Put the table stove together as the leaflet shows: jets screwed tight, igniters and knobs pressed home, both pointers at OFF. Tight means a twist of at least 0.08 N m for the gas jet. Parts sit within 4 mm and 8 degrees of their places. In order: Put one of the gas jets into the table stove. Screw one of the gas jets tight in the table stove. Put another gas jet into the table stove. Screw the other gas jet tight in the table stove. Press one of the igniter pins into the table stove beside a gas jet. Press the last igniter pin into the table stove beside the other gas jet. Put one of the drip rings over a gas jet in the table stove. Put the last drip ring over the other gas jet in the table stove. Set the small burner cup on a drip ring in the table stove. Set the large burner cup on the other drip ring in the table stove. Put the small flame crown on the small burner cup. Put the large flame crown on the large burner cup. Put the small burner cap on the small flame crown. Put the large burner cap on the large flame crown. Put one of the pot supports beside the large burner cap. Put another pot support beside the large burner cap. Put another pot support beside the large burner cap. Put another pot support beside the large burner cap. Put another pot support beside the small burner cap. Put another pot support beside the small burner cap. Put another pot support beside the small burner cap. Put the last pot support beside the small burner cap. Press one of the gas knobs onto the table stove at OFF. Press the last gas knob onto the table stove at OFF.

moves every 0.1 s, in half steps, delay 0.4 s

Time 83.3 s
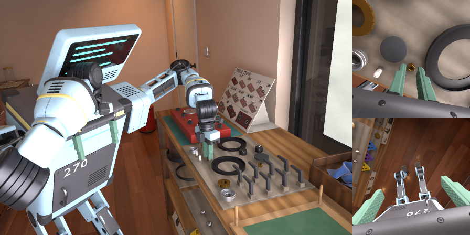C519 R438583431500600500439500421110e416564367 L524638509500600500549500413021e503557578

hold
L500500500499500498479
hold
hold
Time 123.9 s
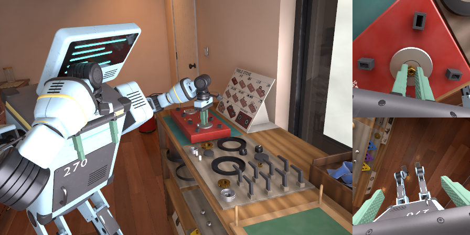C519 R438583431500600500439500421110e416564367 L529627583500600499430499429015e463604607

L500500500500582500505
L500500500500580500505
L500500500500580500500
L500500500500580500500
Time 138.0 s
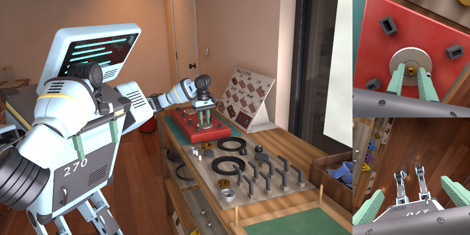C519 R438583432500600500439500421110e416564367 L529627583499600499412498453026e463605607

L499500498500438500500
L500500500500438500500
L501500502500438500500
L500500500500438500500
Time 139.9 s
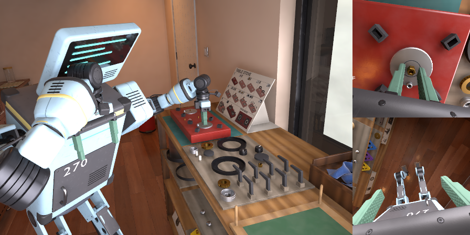C519 R438583432500600500439500421110e416564367 L529627583501600499512499401021e463606607

hold
hold
L500500500500500500496
L500500500500500500505
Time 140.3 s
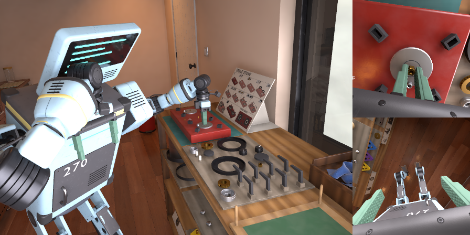C519 R438583432500600500439500421110e416564367 L529627583501600499512499401014e463606607

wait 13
L500500500500518500500
L500500500500550500500
L500500500500572500500
L500500500500578500500
L500500500500580500500
L500500500500580500500
L500500500500580500500
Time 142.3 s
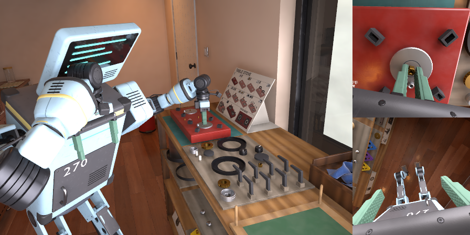C519 R438583432500600500439500421110e416564367 L529627583501600499496499400014e463605607

L500500500500582500500
L500500500500582500500
L500500500500580500500
L500500500500580500500
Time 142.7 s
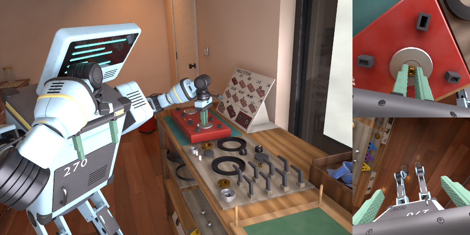C519 R438583431500600500439500421110e416564367 L529627583500600499435499424014e463604607

L500500500500580500500
L500500500500580500500
L500500500500580500500
L500500500500582500500
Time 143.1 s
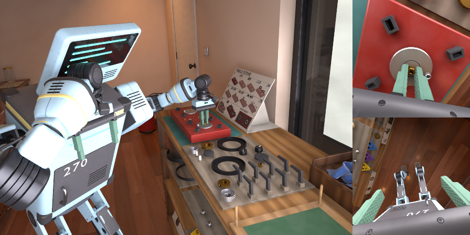C519 R438583431500600500439500421110e416564367 L529627583499600499403499474014e463603607

L500500500500570500500
L500500500500490500500
hold
hold
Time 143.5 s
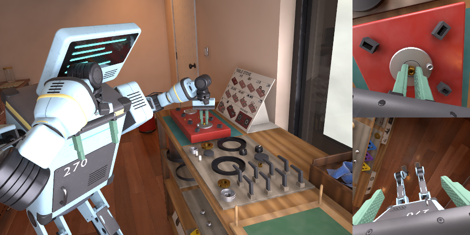C519 R438583432500600500439500421110e416564367 L529627583499600500405499532014e463602608

hold
hold
L500500500500500500514
L500500500500500500512
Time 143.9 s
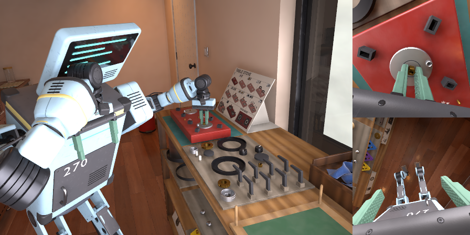C519 R438583432500600500439500421110e416564367 L529627583499600500407499536014e463603607

hold
hold
hold
hold
hold
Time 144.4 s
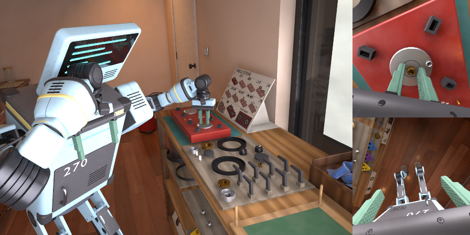C519 R438583432500600500439500421110e416564367 L529627583499600500407499536026e463603607

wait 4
L500500500500488500500
L500500500500464500500
L500500500500446500500
L500500500500438500500
L500500500500436500500
L500500500500438500500
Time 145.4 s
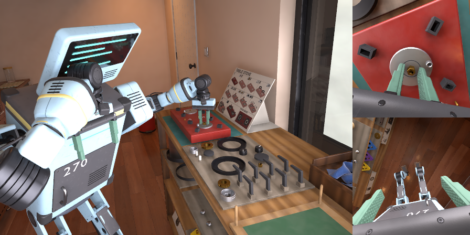C519 R438583432500600500439500421110e416564367 L529627583499600500403499524026e463603607

L500500500500438500500
L500500500500438500500
L500500500500438500500
L500500500500450500500
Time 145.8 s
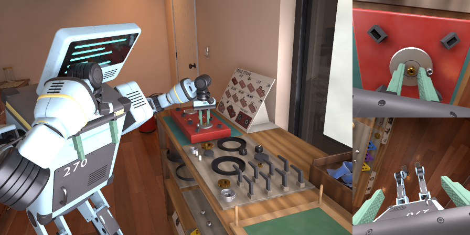C519 R438583432500600500439500421110e416564367 L529627583499600499402499479026e463605607

L500500500500474500500
hold
hold
L498500501
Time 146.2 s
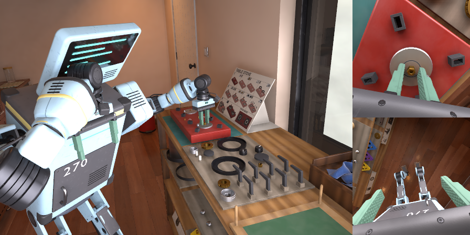C519 R438583432500600500439500421110e416564367 L529627583500600499420499440026e463605607

hold
hold
hold
L500500500500500500495
hold
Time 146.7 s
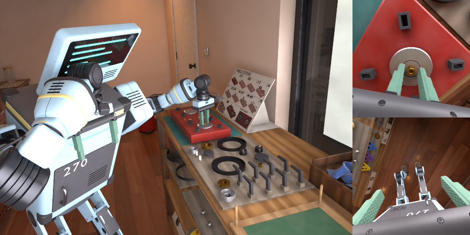C519 R438583432500600500439500421110e416564367 L528627583500600499422499437026e463605607

L500500500500500500495
hold
L500500500500500500495
hold
L499500498501500502496
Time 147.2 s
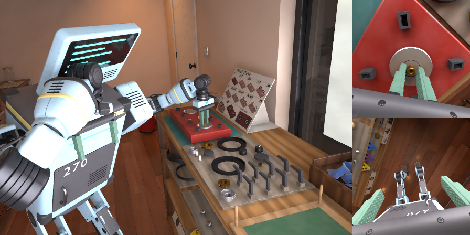C519 R438583432500600500439500421110e416564367 L528627583500600499422499437016e463605607

hold
L499500498500500500496
L500500500500500500505
hold
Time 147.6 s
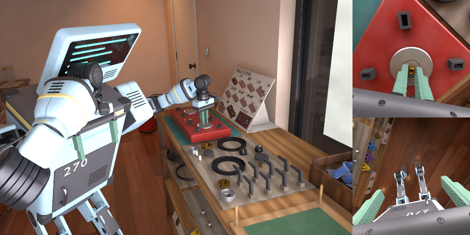C519 R438583432500600500439500421110e416564367 L529627584499600499422499437014e463605607

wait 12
L500500500498504501500
L500500500498512501500
L500500500500520500500
L500500500500520500500
L500500500500492500500
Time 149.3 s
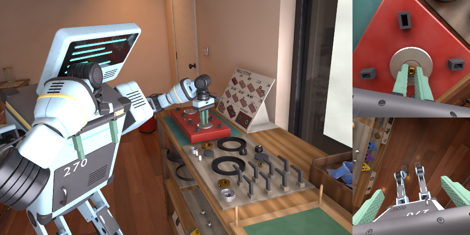C519 R438583432500600500439500421110e416564367 L529627584499600499422499437014e463605607

hold
hold
hold
hold
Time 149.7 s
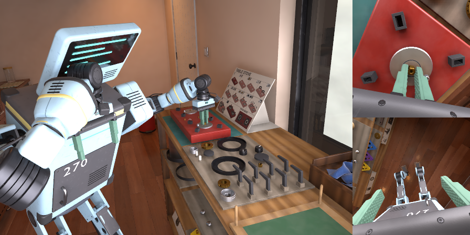C519 R438583431500600500439500421110e416564367 L529627584499600499416498446014e463604607

L500500500500500500514
L500500500500500500512
hold
hold
hold
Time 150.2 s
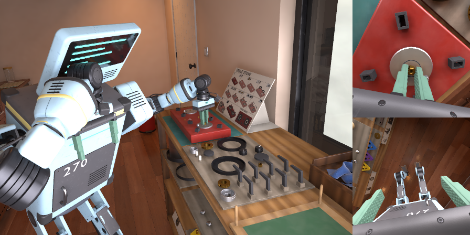C519 R438583431500600500439500421110e416564367 L529627584499600499420498441016e463605607

hold
hold
hold
hold
hold
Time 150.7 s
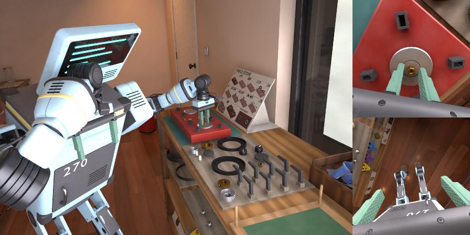C519 R438583432500600500439500421110e416564367 L529627584499600499420498440026e463605607

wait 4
L500486500e498478507
L499470498e501464508
L503452490e509452507
L510444480500502500500e519440506
L522458454500506500500e535440498
L535476430500510500500
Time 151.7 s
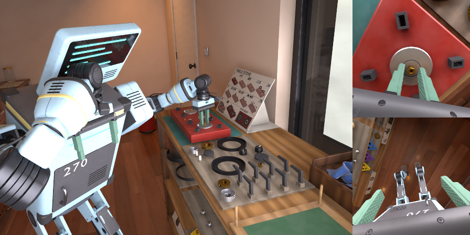C519 R438583432500600500439500421110e416564367 L529625584499600499420498440026e463601608

L541490419500512500500
L543502417500512500500
L541500418499510498500
L539498418499510498500
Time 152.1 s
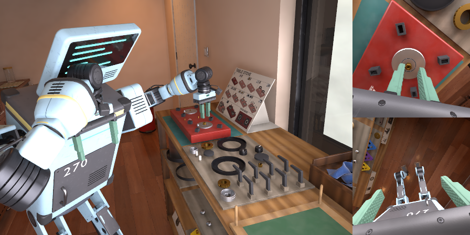C519 R438582432500600500439500421110e416563367 L532615576499600499418499443026e470590607

L536498417500512500500
L536498417500512500500
L539500418499510498500
L541500419499510498500
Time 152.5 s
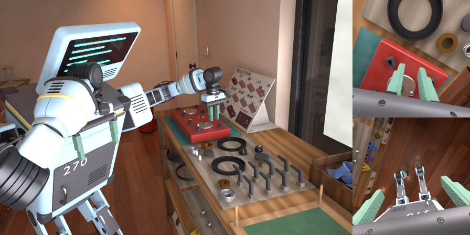C519 R438583432500600500439500421110e416564367 L541615559499600499413499450026e484585601

L541502418500512500500e559482445
L540502416500512500500
L540500416499510498500
L541496418499510498500
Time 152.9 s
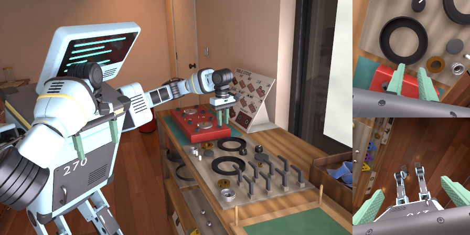C519 R438583431500600500439500421110e416564367 L549615541499600499410499457026e497580591

L539498420500510500500
L538498421500512500500
L537498419499512498500
L539498418499510498500
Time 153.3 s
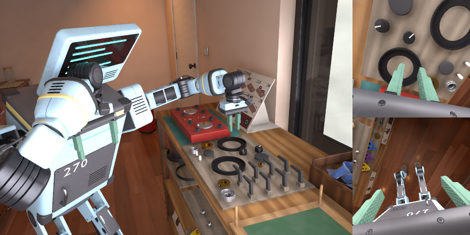C519 R438582431500600500439500421110e416564367 L558615523500600500406499465026e509575577

L539502418499510498500
L536514421500510500500
L527538437500508500500
L518558460499506498500
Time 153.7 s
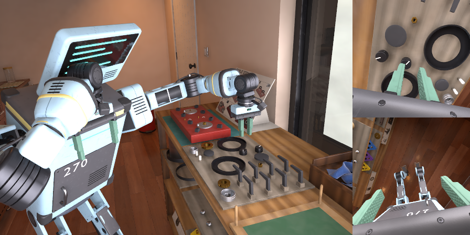C519 R438583432500600500439500421110e416564367 L566614505499600500404499473026e517570561

L508562482
L504554494
L502538499
L500524500
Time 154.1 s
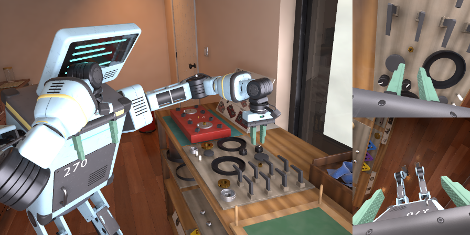C519 R438583431500600500439500421110e416564367 L572620490499600500402499479026e522571547

L500512500
hold
hold
hold
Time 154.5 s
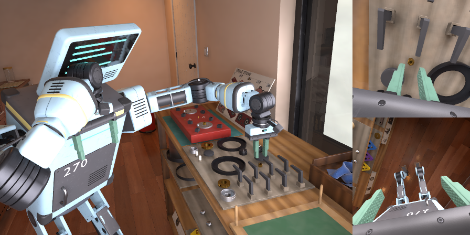C519 R438583432500600500439500421110e416564367 L573630489500600500402500480026e522574547

L500504500500502500500e499490498
L500508500500504500500
L500514500500506500500
L499524503501506502500e501500497
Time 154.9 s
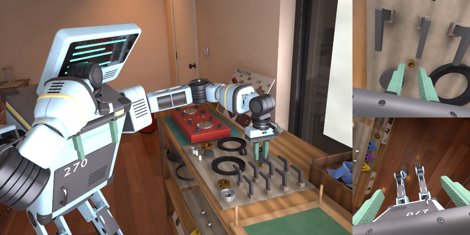C519 R438583432500600500439500421110e416564367 L573631489500600500402500480026e522574547

L501522502500508500500
L502520499500508500500
L500518500500506500500
L500516500500506500500
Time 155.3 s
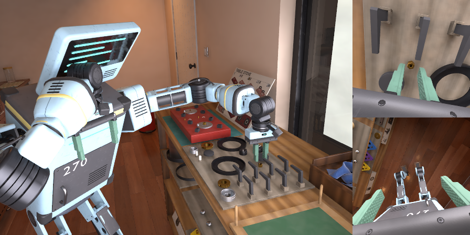C519 R438583431500600500439500421110e416564367 L573634489499600500401499484026e522573546

L501510502
L501506502500502500500
hold
hold
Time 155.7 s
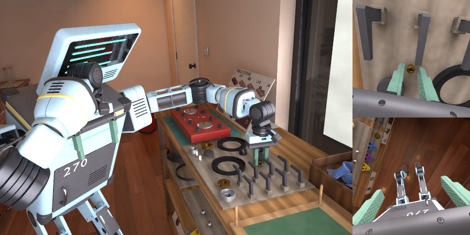C519 R438583431500600500439500421110e416564367 L573638489499600500401499489026e522574546

hold
L500500500500500500474
hold
hold
hold
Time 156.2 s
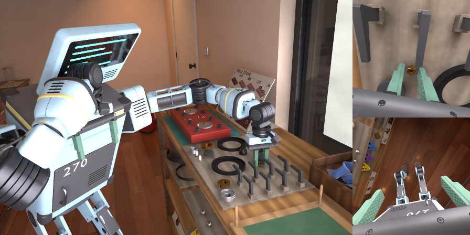C519 R438583432500600500439500421110e416564367 L573639489499600500401499490026e522574546

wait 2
L502488499
L502472499
L499446498
L497428499
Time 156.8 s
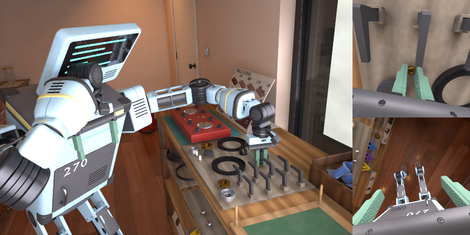C519 R438583432500600500439500421110e416564367 L573639489499600500401499490015e522574546

L493418509500496500500
L488420521500490500500
L482442545500480500500
L474466564500472500500e482500564
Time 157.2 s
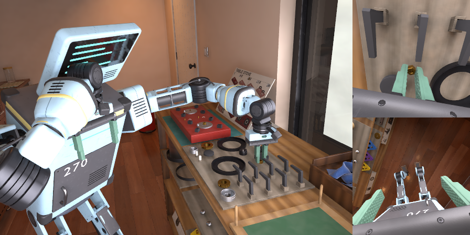C519 R438583431500600500439500421110e416564367 L574633489499600500401499490015e522572546

L467484573501468502500
L465492574501466502500
L466498572501466502500
L465496570500466500500
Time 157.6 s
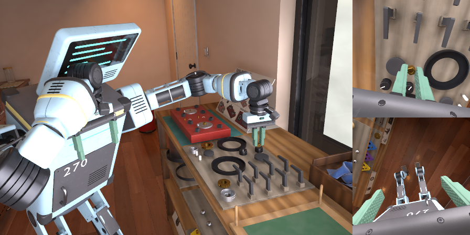C519 R438583431500600500439500421110e416564367 L570616496500600500402500479015e519566556

L465496570500466500500
L466498572501468502500
L468500571501468502500
L467500569500466500500
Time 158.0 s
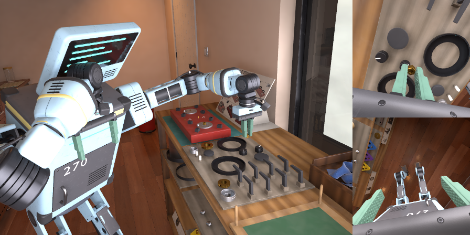C519 R438583431500600500439500421110e416564367 L563614511500600499410500456015e512569571

L467498569500466500500
L466496572501466502500
L467498573501466502500
L468498571500468500500
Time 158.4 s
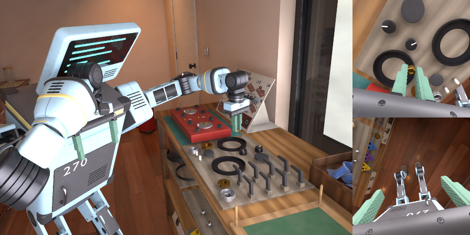C519 R438583432500600500439500421110e416564367 L556614527500600499424500435015e504575584

L468498571500468500500
L467498573501466502500
L465498574503466501500e455536529
L465498574503466501500e448522531
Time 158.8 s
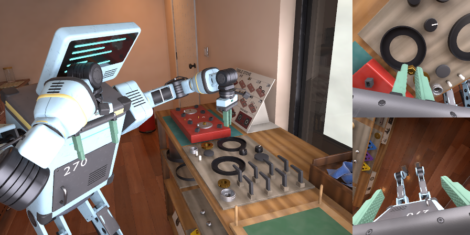C519 R438583431500600500439500421110e416564367 L549614542500600499443499418015e494583594

L465498574500466500500e442506533
L467498573500468500500e441498532
L469500573501468502500e445500526
L472498571500466500500e447498523
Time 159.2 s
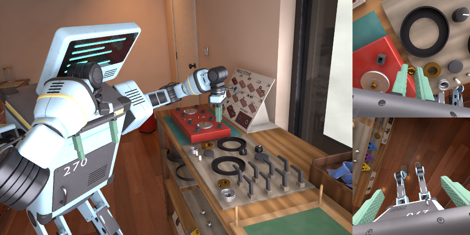C519 R438583432500600500439500421110e416564367 L541613558500600500465500406015e484591601

L475498573500466500500e448496521
L476498575500466500500e453498517
L477498574500466500500
L478502576502466499500e460500512
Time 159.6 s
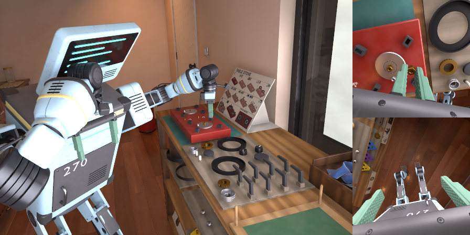C519 R438582432500600500439500421110e416563367 L534612574500600499489499401015e471591607

L479502578502468499500
L479500578500468500500e462494507
L478500576500466500500
L477502574501466502500
